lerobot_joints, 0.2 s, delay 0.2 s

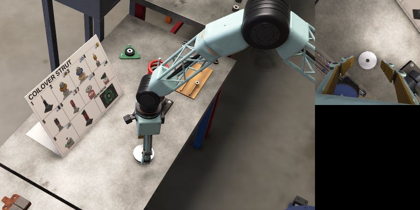R joints -17 56 93 0 32 -20, 838 252 57, 0 0 -100, 60 -80 0, 110. Torso joints 155. Camera 431 1146 1520, 25 -59 -77, -87 -48 9
{"j1.pos": -17.2, "j2.pos": 55.7, "j3.pos": 92.7, "j4.pos": 0.3, "j5.pos": 31.7, "j6.pos": -19.7, "grip.pos": 63, "t1.pos": 155.0}

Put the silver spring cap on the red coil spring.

{"j1.pos": -17.1, "j2.pos": 57.3, "j3.pos": 92.9, "j4.pos": 0.4, "j5.pos": 29.8, "j6.pos": -19.8, "grip.pos": 63, "t1.pos": 155.0}
